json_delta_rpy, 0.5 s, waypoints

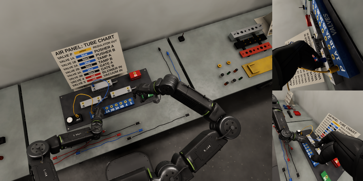R 432 -219 379, -25 35 -90, 81 58 0, 14, tips 13 21 104, 13 58 105, 5 37 62, -8 34 55, -18 33 50. L 542 38 90, 68 40 -62, -50 86 0, 2, tips 12 -30 105, 13 -52 106, 6 -37 54, -8 -36 48, -18 -35 44. Base. Camera 186 -123 1220, 33 -11 -94, -34 -94 -1

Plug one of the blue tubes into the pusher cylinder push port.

{"right": {"position": {"x": 0.1, "y": 0.0, "z": -0.1}, "thumb": {"thumb_x": 0.1, "thumb_y": -0.2, "thumb_z": 0.0}, "index": {"index_x": 0.2, "index_y": 0.5, "index_z": -0.7}, "middle": {"middle_x": 0.0, "middle_y": 0.0, "middle_z": 0.1}, "ring": {"ring_x": -0.1, "ring_y": 0.1, "ring_z": -0.9}, "little": {"little_x": 0.2, "little_y": 0.0, "little_z": 0.1}}, "left": {"position": {"x": -2.1, "y": 0.0, "z": -12.2}, "rotation": {"roll": -2.3, "pitch": 0.9, "yaw": 0.0}, "grip": 0.00, "thumb": {"thumb_x": 1.3, "thumb_y": -7.1, "thumb_z": -2.3}, "index": {"index_x": 1.0, "index_y": 6.0, "index_z": -2.0}, "middle": {"middle_x": 0.0, "middle_y": 0.0, "middle_z": 2.1}, "ring": {"ring_x": 0.0, "ring_y": 1.0, "ring_z": 1.0}, "little": {"little_x": 1.0, "little_y": 1.0, "little_z": 1.0}}, "base": {"forward": 0.1, "left": -0.1, "turn_left": 0.0}}
